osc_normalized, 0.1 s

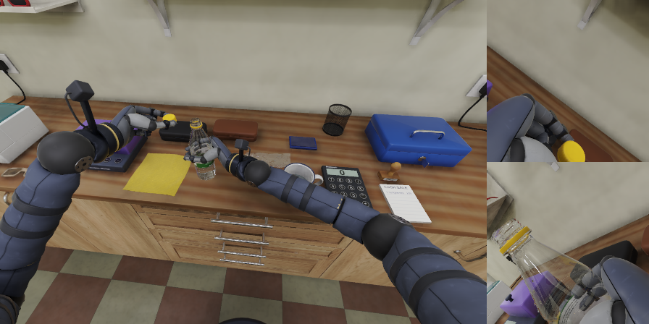R 561 220 940, -16 98 -15, 98 17 9, 14, tips 17 22 122, 17 56 122, 4 46 124, -12 52 120, -28 65 109. L 541 240 1068, 56 -74 -36, -79 -62 4, 14, tips 15 -26 124, 15 -65 125, 6 -45 63, -10 -43 56, -22 -41 51. Camera 129 9 1368, 69 7 -72, 11 -99 0

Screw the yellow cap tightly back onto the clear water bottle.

[0.000, 0.000, 0.000, 0.000, 0.000, 0.000, 0.99, 0.000, 0.000, 0.000, 0.000, 0.000, 0.000, 0.000, 0.000, 0.000, 0.000, 0.000, 0.000, 0.000, 0.000, 0.000, 0.011, -0.022, 0.003, 0.008, 0.021, 0.107, 1.00, 0.000, 0.000, 0.000, 0.000, 0.000, 0.000, 0.000, 0.000, 0.000, 0.000, 0.000, 0.000, 0.000, 0.000, 0.000]
